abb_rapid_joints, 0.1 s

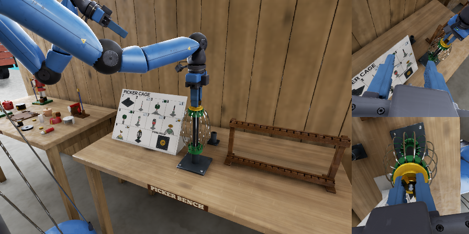R joints 8 43 58 0 -100 61, 667 -297 1051, 0 -1 -100, -93 -36 0, 19. L joints -24 22 136 4 -106 -2, 529 3 1315, 69 -38 -61, -47 -88 0, 49. Torso joints 831. Base. Camera 148 -827 1309, 56 72 -40, 78 -62 -3
T_ROB_R: MoveAbsJ [7.8,42.7,57.6,-0.3,-100.2,61.1], vmax, fine, tool0;
T_ROB_R: g_MoveTo 18.8;
T_ROB_L: MoveAbsJ [-23.7,21.7,136.4,3.8,-106.0,-1.5], vmax, fine, tool0;
T_ROB_L: g_MoveTo 48.6;
Set_torso [831.0];
Set_base [0.0,0.0,0.0];

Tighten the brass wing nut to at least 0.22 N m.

T_ROB_R: MoveAbsJ [8.0,42.8,57.4,0.2,-100.0,64.8], vmax, fine, tool0;
T_ROB_R: g_MoveTo 11.7;
T_ROB_L: MoveAbsJ [-23.6,21.7,136.3,3.9,-106.0,-1.5], vmax, fine, tool0;
Set_base [-0.1,0.1,0.0];
